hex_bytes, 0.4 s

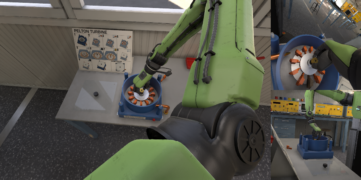R 37 569 364, 4 100 9, -84 8 -53, 17, tips 15 30 124, 24 63 125, 7 63 126, -10 43 55. Base. Head -37 57. Camera 706, 0 84 54, 100 0 0

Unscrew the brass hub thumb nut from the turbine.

8037FF7F980F7FA53DF9E800800800800800800800800800800800800800800800800800
